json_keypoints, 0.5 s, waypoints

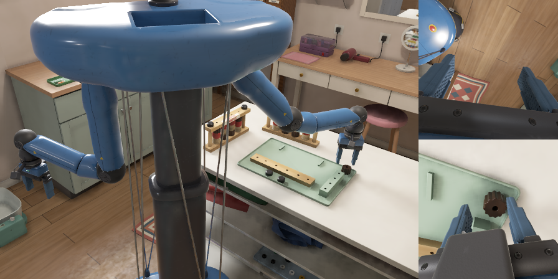R 129 -778 860, 0 0 -100, -42 -91 0, 54. L 220 471 864, 0 0 -100, 64 77 0, 94. Base. Camera -1007 152 1768, 82 -23 -52, -26 -97 2
{"right": {"points": [129.2, -778.2, 979.8, 144.9, -744.2, 860.0, 114.1, -811.2, 859.7]}, "left": {"points": [219.4, 471.7, 983.9, 256.3, 515.1, 863.9, 182.9, 427.9, 863.9]}, "base": [0.0, 0.0, 0.000]}

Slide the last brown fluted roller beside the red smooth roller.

{"right": {"points": [119.2, -782.9, 977.1, 136.4, -749.6, 857.3, 102.5, -815.1, 857.0]}, "left": {"points": [219.2, 472.0, 983.8, 256.2, 515.4, 863.8, 182.7, 428.2, 863.8]}, "base": [0.0, 0.1, 0.000]}
